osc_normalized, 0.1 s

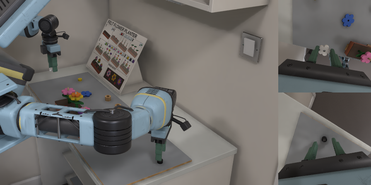R 515 -434 52, 0 0 -100, -84 -55 0, 48. L 497 278 146, 0 1 -100, -12 -99 -1, 37. Base. Camera -214 -1161 784, 59 68 -44, 76 -65 1

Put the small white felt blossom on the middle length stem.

[0.000, 0.000, 0.000, 0.000, 0.000, 0.000, 0.13, -0.020, -0.126, 0.013, 0.000, 0.001, -0.007, 0.42, 0.000, 0.000, 0.000]
